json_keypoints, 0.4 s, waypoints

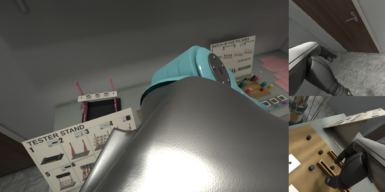R 48 -512 116, 1 -1 -100, 67 75 0, 23, tips 15 21 124, 15 73 125, 6 44 74. L 443 235 552, 0 0 -100, -100 0 0, 96, tips 15 12 123, 21 -106 124, 4 -106 125. Base. Head -71 50. Camera 47 -73 749, 21 -61 -76, -95 -32 0
{"right": {"points": [46.0, -511.3, 236.0, 33.3, -527.9, 115.9, 61.7, -496.0, 116.1], "thumb": [15.5, 20.6, 124.3], "index": [15.0, 72.8, 125.0], "middle": [6.3, 43.8, 73.9]}, "left": {"points": [443.0, 235.4, 671.7, 384.9, 235.2, 551.7, 500.9, 235.4, 551.7], "thumb": [15.2, 12.0, 123.1], "index": [21.2, -105.7, 124.2], "middle": [4.1, -106.2, 125.3]}, "base": [0.0, 0.0, 0.000], "head": [-1.240, 0.864]}

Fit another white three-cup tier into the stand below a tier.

{"right": {"points": [-83.6, -520.5, 205.5, -94.8, -539.3, 85.6, -73.0, -502.5, 85.4], "thumb": [15.3, 20.7, 124.3], "index": [14.9, 72.5, 124.9], "middle": [6.2, 44.0, 73.7]}, "left": {"points": [442.8, 235.4, 671.5, 384.8, 235.2, 551.5, 500.8, 235.3, 551.5]}, "base": [-0.1, 0.1, 0.000]}
